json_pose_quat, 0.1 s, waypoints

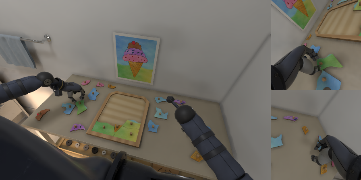R 472 -352 74, 1 1 -100, 67 -75 0, 11, tips 15 29 124, 15 65 126, 6 44 74, -10 40 66, -21 39 59. L 519 282 48, 0 0 -100, -82 57 0, 22, tips 15 -28 125, 24 -65 125, 6 -66 126, -10 -40 66, -21 -39 59. Base. Camera 62 -170 656, 71 16 -68, 25 -97 4
{"right": {"position": [0.472, -0.352, 0.074], "rotation": [0.002, -0.934, -0.356, -0.007], "gripper": 0.011, "thumb": [0.015, 0.029, 0.124], "index": [0.015, 0.065, 0.126], "middle": [0.006, 0.044, 0.074], "ring": [-0.010, 0.040, 0.066], "little": [-0.021, 0.039, 0.059]}, "left": {"position": [0.519, 0.282, 0.048], "rotation": [0.000, 0.463, -0.886, -0.002], "gripper": 0.022, "thumb": [0.015, -0.028, 0.125], "index": [0.024, -0.065, 0.125], "middle": [0.006, -0.066, 0.126], "ring": [-0.010, -0.040, 0.066], "little": [-0.021, -0.039, 0.059]}, "base": [0.000, 0.000, 0.000]}

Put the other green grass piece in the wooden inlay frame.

{"right": {"position": [0.474, -0.394, 0.074], "rotation": [-0.001, -0.968, -0.251, -0.002], "thumb": [0.015, 0.028, 0.124], "index": [0.016, 0.064, 0.125], "middle": [0.006, 0.044, 0.073]}, "left": {"position": [0.519, 0.282, 0.049], "thumb": [0.016, -0.028, 0.125]}}
